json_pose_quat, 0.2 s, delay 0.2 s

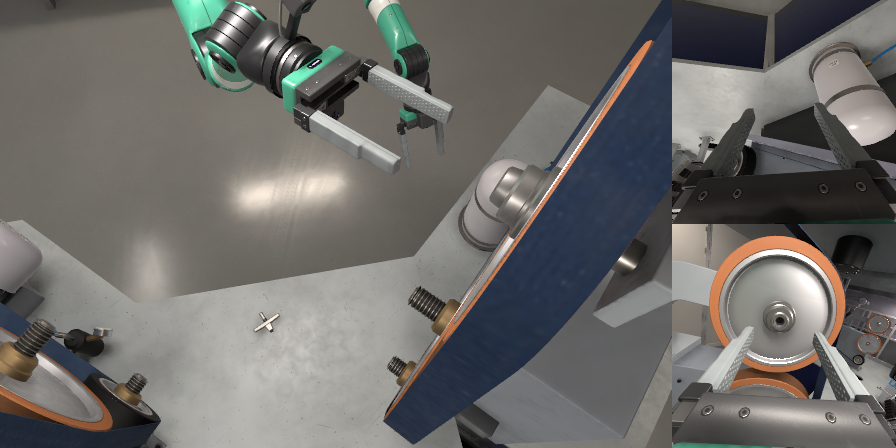R 630 -73 1622, 89 44 9, 42 -89 18, 80. L 329 200 984, 48 0 -88, 0 100 0, 80. Base. Camera 854 -245 2008, -40 15 -91, 41 91 -3
{"right": {"position": [0.630, -0.073, 1.622], "rotation": [0.104, -0.640, -0.213, -0.731], "gripper": 0.080}, "left": {"position": [0.329, 0.200, 0.984], "rotation": [0.247, 0.000, 0.969, 0.000], "gripper": 0.080}, "base": [0.000, 0.000, 0.000]}

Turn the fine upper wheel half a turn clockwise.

{"right": {"position": [0.621, -0.079, 1.623], "rotation": [0.109, -0.631, -0.207, -0.739]}, "left": {"position": [0.330, 0.200, 0.984]}}
